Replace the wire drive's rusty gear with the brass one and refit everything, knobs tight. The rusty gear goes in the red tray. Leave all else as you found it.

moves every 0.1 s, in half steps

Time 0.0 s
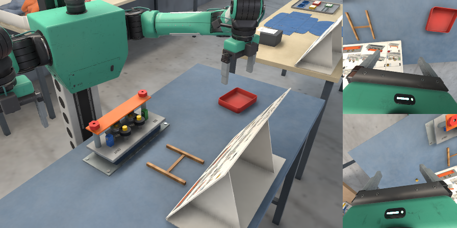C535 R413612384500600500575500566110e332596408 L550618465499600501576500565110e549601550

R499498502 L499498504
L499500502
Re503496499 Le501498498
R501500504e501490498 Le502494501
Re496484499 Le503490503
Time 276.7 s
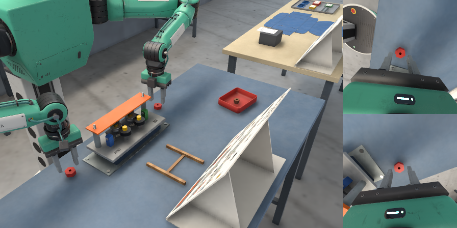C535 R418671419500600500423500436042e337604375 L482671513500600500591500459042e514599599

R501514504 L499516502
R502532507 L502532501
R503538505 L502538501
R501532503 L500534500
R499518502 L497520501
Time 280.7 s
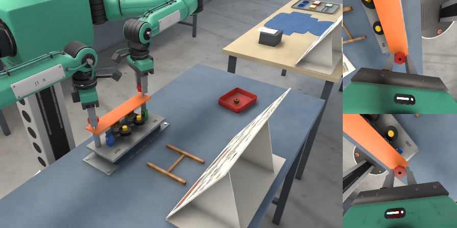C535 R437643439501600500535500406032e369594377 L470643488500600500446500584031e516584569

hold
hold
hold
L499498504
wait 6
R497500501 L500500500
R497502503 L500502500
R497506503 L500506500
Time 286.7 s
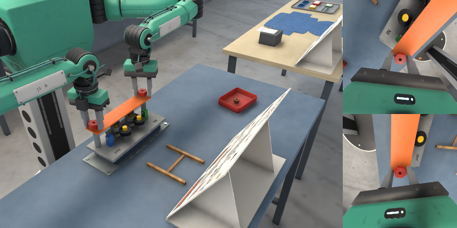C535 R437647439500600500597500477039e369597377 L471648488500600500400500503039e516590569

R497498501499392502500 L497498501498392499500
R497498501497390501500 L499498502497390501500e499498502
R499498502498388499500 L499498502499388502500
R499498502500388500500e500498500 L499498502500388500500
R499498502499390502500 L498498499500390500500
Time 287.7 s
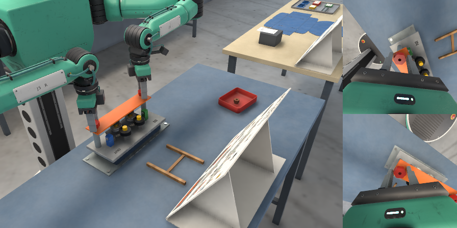C535 R437647439500600500479500598039e369595377 L471648488500600500540500408039e516589569

R497500501499390502500 L499498502500390500500
R497498501499388502500 L499498502498388499500e500496500
R497498501500388500500 L497498501498388499500
R499498502498388499500 L497498501497390501500
R499498502498390499500e502496501 L497498501499390502500e501498503
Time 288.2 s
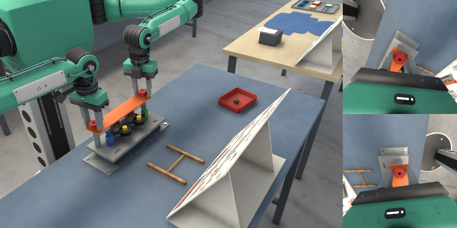C535 R437647439500600500406500534039e369596377 L471648488500600500599500485039e516589569

R499498502500390500500 L499498502499390502500
R497498501499390502500 L499498502500390500500
R497500501499388502500 L499498502500390500500e501498503
R499498502498388499500e502498501 L497498501497390501500
R499498502500390500500 L497498501497390501500
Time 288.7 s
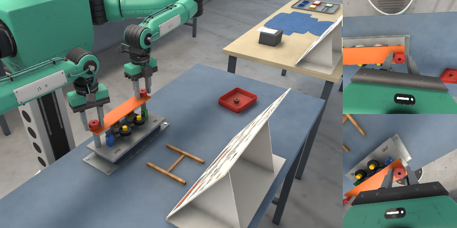C535 R437647439500600500421500438039e369596377 L471648488500600500566500575039e516588569

R497496501500390500500 L497498501500390500500
R497500501500388500500 L499500502500388500500
R499498502498388499500e503498503 L499500502499388502500e499496502
R499498502498396499500 L499498502497396501500
R499498502500434500500 L499498502498434499500
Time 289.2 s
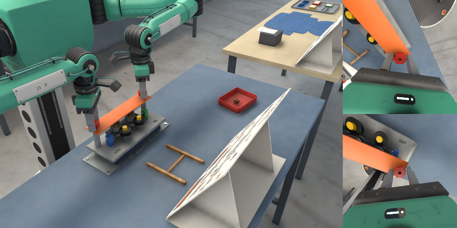C535 R437647439500600500509500400039e369595377 L471648488500600500473500596039e516587569

hold
hold
R499498502500500500481 L497498501500500500481
hold
hold
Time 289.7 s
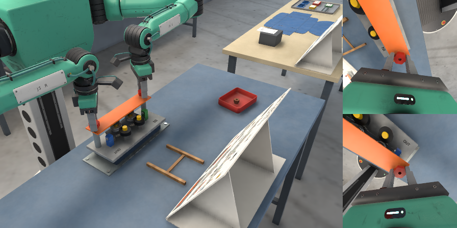C535 R437647439500600500520500402032e369596377 L471648488500600500462500593032e516587569

hold
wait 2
R497498501500546500500 L499498502500546500500
R497498501500592500500e502500501 L499498502500594500500
R497498501500612500500 L499498502501612498500
R497498501500614500500 L499498502501612498500
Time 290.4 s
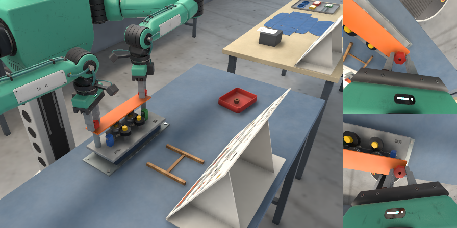C535 R437647439500600500468500405032e369596377 L471648488500600499514501599032e516588569

R497498501500614500500e502498501 L499498502503614499500e499502496
R498498499501614498500 L499498502501614498500
R498498499501614498500 L499498504501614498500
R498498499501614498500e500500500 L499498504501614496500e499500496
R498498499501614498500 L499498504501614496500
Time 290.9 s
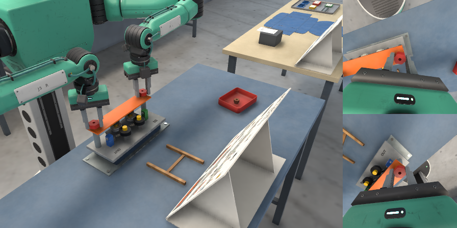C535 R437647440500600500402500479032e369596377 L471648487499600499592501538032e516589569

R498498499501614498500 L499498504501614496500
R496498499501614498500e500502500 L501498504501614496500e499502496
R496498499501614498500 L501498504501614496500
R496498499499614497500 L501498504501614496500
R496498501498614499500e502498501 L501498503501614496500e499496496
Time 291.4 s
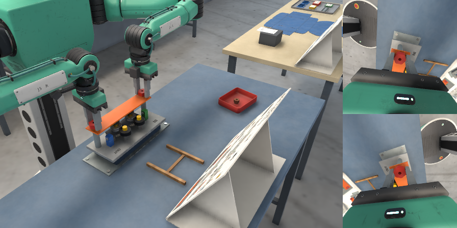C535 R438648439500600501433500574032e369596377 L470648487499600500580501440032e516590569

R496498501498614499500 L501498503499614496500
R496498501500614500500 L501498503499614496500
R496498501500614500500e500496500 L501498503499612496500
R496498501500614500500 L501498503499612497500
R496498501501614498500 L501498503499614497500e499496502
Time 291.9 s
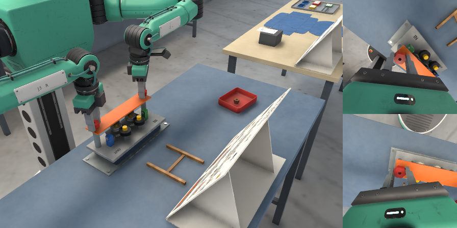C535 R438648439500600500529500596032e369596377 L470648488499600500489500401032e516590569

R496498501501614498500 L501498503499614497500
R495498503500614500500e502498501 L502498501499614497500
R495498503500614500500 L502498501499614497500
R495498503501614498500 L502498501499614497500
R497498503501614498500 L502498501499614497500
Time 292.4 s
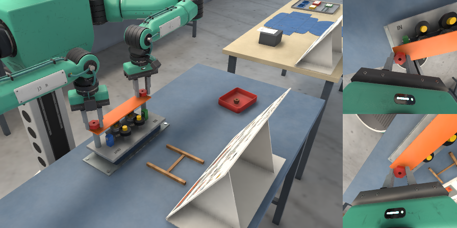C535 R438648439500600500597500523032e369596377 L470648488499600500409500459032e516590569

R497498503501614498500e500500500 L500498500499614497500e500498500
R497498503501606498515 L500498500499606497514
R497498503501566498507 L500498500499568497507
R497498501501526498500
hold
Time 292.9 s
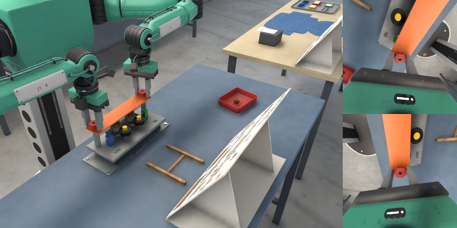C535 R437648439500600500588500453039e369596377 L471648488499600500404499529035e516590569

hold
hold
L499500504500500500500
hold
L497498501
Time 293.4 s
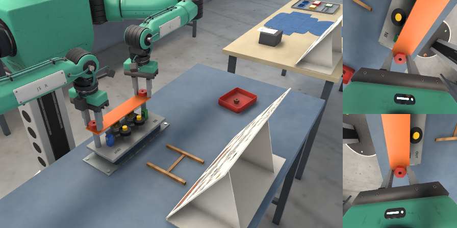C535 R437648439500600500588500453039e369596377 L471648488500600500404500529039e516590569

hold
hold
R499498502500454500500 L499498502500454500500
R499498502500408500500 L499498502500408500500
R499498502500388500500e500500500 L499500502498388499500e501496503
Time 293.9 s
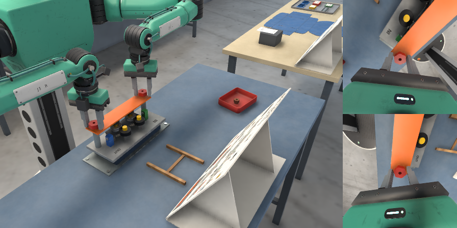C535 R437648439500600500599500484039e369597377 L471648488500600500400500497039e516591569

R497498501499386502500 L499500502498388499500
R497498501497386501500 L499498502500386500500
R499498504498386499500e502498501 L497498501499386502500e500498500
R499498502500386500500 L497498501497386501500
R497498501499386502500 L497498501498386499500
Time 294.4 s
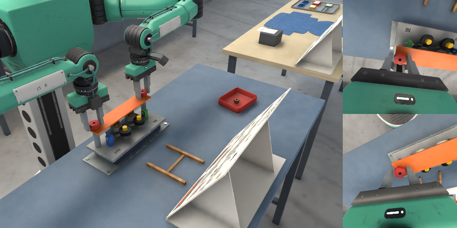C535 R437647439501600500564500577039e369596377 L471648488500600500451500413039e516590569

R497498501499386502500 L499498502500386500500
R499498502499386502500e500494500 L499498502500388500500e500496500
R499498502500386500500 L499498502499386502500
R499498502498388499500 L497500501499386502500
R497500501498388499500 L497502501500386500500e501502498
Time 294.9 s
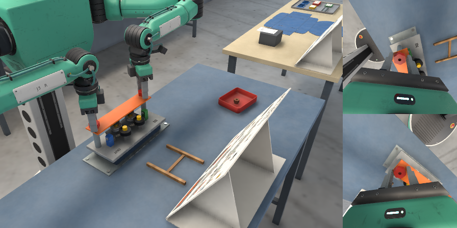C535 R437647439500600500467500594039e369596377 L471648488500600500551500414039e516590569

R499498502497386501500 L497498501500388500500
R497498501499386502500 L497496501498386499500e499494497
R499498502499386502500e501496498 L499498502498386499500
R499498502500386500500 L499498502499386502500
R499498502500386500500 L499496502499386502500e501498503
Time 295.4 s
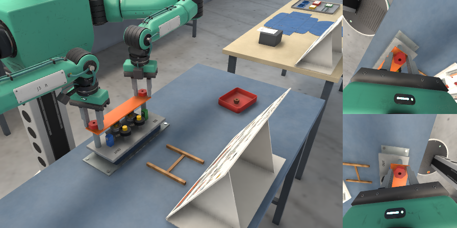C535 R437648439500600500402500519039e369596377 L471648488500600500600500499039e516589569

R497498501500386500500 L499498502498386499500
R497500501498386499500 L497500501498388499500
R497500501498386499500 L497500501499388502500e500498500
R499498502497386501500 L499498502499386502500
R499498502499386502500 L499498502498386499500
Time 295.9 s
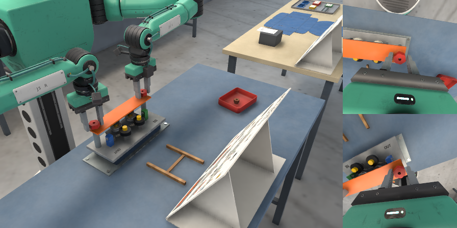C535 R437648439500600500434500425039e369596377 L471648488500600500552500586039e516588569

R499498502500388500500e500496500 L497498501498386499500
R497498501500388500500 L497498501499386502500e500496500
R497498501500394500500 L499498502499394502500
R499498502500432500500 L499498502500432500500
R499498502500474500500
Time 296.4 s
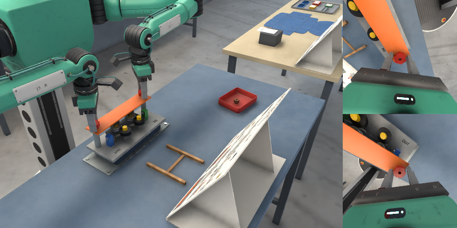C535 R437648439500600500518500402039e369595377 L471648488500600500464500593039e516587569

hold
R497498501500500500481 L499498502498500499481
hold
hold
hold
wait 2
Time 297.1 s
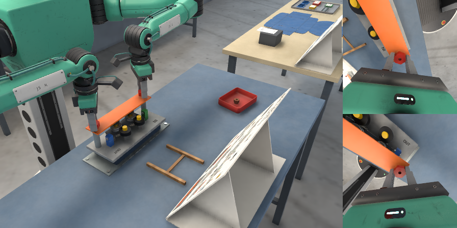C535 R437647439500600500520500402032e369595377 L471648488500600500462500593031e516587569

R499498502500546500500 L499498502500546500500
R499500502500592500500 L499498502500592500500
R499500502500612500500 L499498502501612498500e500498500
R499500502501614498500 L499498502501614498500
R498500499501614498500e501498503 L499498502501614498500
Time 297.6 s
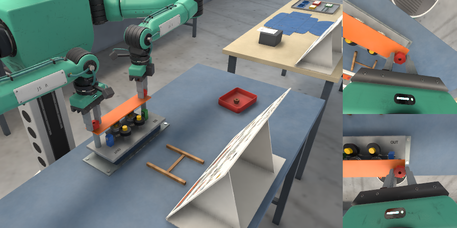C535 R437647439500600500449500414032e369596377 L471648488500600500534500594031e516588569

R498498499500614500500 L499498502501614498500
R498498499500614500500 L499498504501614498500
R498498499501614498500e498500499 L499498504501614498500
R498498499501614498500 L499498504501614496500
R498500499501614498500 L499498504501614496500
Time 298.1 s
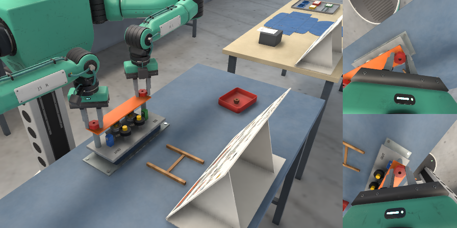C535 R438648440500600500400500500032e369596377 L471648487499600499598501518031e516589569

R496500499501614498500e500500500 L501498504501614496500e499502496
R496500499499614497500 L501498504501614496500
R496500499499614497500 L501498504501614496500e500496500
R496500499500614500500e498504499 L501498503499614496500
R496500501500614500500 L501498503499614496500
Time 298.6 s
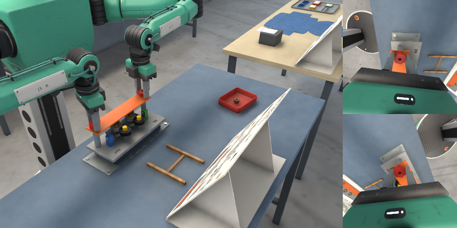C535 R438648439500600500441500580031e369596377 L470648488499600500573501432031e516589569

R496500501498614499500 L501498503499614496500
R496500501500614500500e500502500 L501498503499614496500
R496500501501614498500 L501498503499614497500
R496500501501614498500 L501498503499614497500
R495500503500614500500e502500501 L501498503499612497500
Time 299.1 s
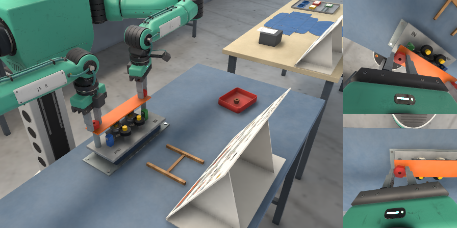C535 R438648439501600500549500587031e369597377 L470648488499600500468500405031e516590569

R495500503500614500500 L502498501499614497500
R495500503500612500500 L502498501499614497500
R495500503503612499500e498500499 L502498501499614497500e501500503
R497500503503614499500 L502498501499614497500
R497500503501614498500 L500498500499614497500
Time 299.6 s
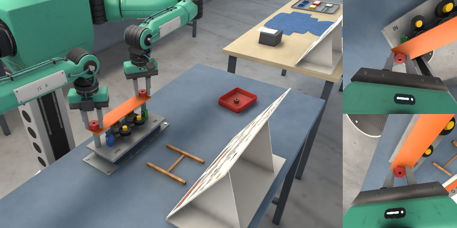C535 R438648439500600500600500503031e369596377 L471648488499600501402499479031e516590569

R497500503501606498514 L500498500499606497514e501500503
R497500503501568498508 L500498500499568497508
R497498503501526498500
hold
L497500501500500500500
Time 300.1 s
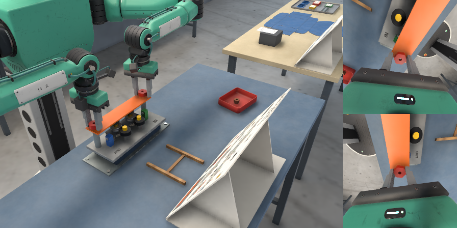C535 R437648439499600500588500453031e369597377 L471648488500600500404500529039e516590569

hold
hold
L499498502
hold
hold
R499500502500454500500 L497498501500454500500
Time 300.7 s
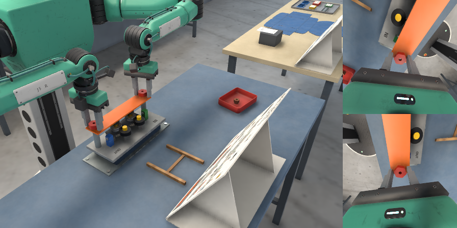C535 R437648439500600500590500456039e369597377 L471648488500600500404500527039e516590569

R499500502500408500500e500498500 L497498501498408499500
R499498502499388502500 L499498502498388499500
R497498501497386501500 L499498504497386501500
R497500501498386499500 L499500504499386502500e499500502
R499498502500386500500e500498500 L499498502499386502500
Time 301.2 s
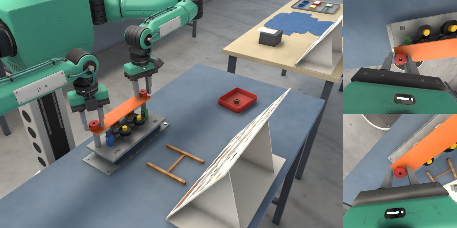C535 R437648439500600500585500553039e369597377 L471648488500600500427500432039e516590569

R499496502499386502500 L498498499500386500500
R499496502499386502500 L498496499498386499500
R497502501499386502500 L497502501500386500500
R500498500500386500500e500496500 L499498502500386500500
R497498501498386499500 L499498502499386502500
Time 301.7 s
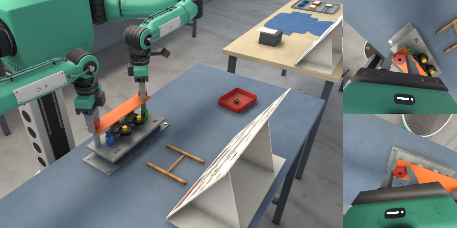C535 R437648439500600500497500600039e369596377 L471648488500600500521500402039e516590569

R497498501498388499500 L497498501497386501500e501498504
R499498504499388502500 L497498501498386499500
R499498502499386502500e504500501 L499498502500388500500
R499498502500386500500 L499498502499388502500
R497500501498386499500 L499500502499386502500
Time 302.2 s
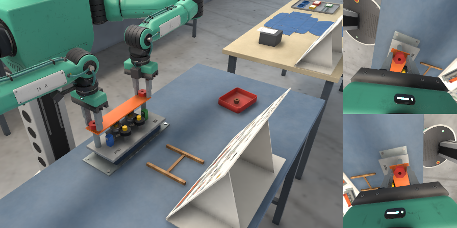C535 R437648439500600501412500548039e369596377 L471648488500600500595500468039e516589569

R497500501498386499500e500496500 L497500501500386500500
R499498502497386501500 L497498501500386500500e499496496
R499498502499386502500 L497498501498386499500
R499498502499386502500 L499498502497386501500
R497498501500388500500 L499498502499386502500e500500500
